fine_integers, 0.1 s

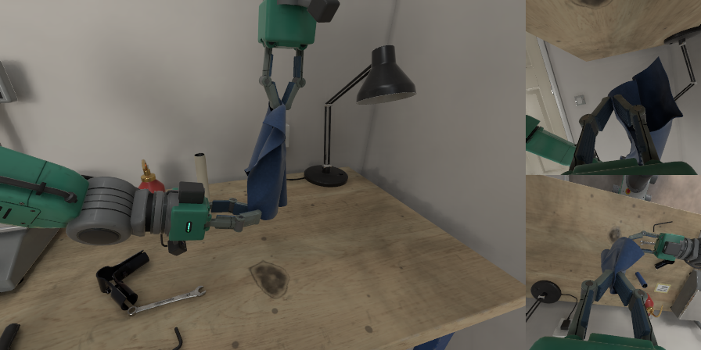R 508 -149 1257, -2 5 -100, 1 100 5, 3. L 463 -91 1079, 7 -97 -24, 100 7 -1, 3. Base. Head -14 26. Camera 133 -23 1319, 87 -22 -44, -25 -97 0
50779,-14914,125689,-98,-31213,-765,299,46281,-9085,107929,13229,14311,-10410,284,0,0,0,-2507,4506

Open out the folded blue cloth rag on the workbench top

51609,-16327,125244,-100,-31066,-1092,0,46553,-8274,108393,12144,15346,-9164,0,-2,-1,1,-2507,4509
